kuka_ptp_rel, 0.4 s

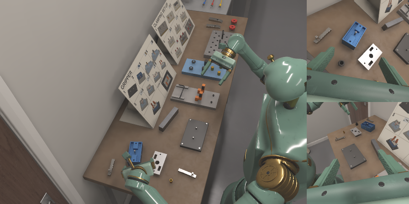R joints 11 43 28 131 -110 108 -67, 375 -261 229, 35 82 -46, 93 -37 6, 90. L joints 55 48 -34 93 -118 89 -53, 568 231 141, 31 -63 -71, -83 -54 12, 104. Torso joints 328. Base. Camera 244 732 1219, 27 -59 -76, -94 -33 -7

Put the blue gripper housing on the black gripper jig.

R: PTP_REL {A1 -1.55, A2 -5.51, A3 -10.91, A4 -3.66, A5 0.00, A6 -2.84, A7 -8.50}
L: PTP_REL {A1 9.58, A2 -13.88, A3 -9.81, A4 -18.21, A5 -1.14, A6 -0.20, A7 -16.12}
SET_torso({t1 1.0})
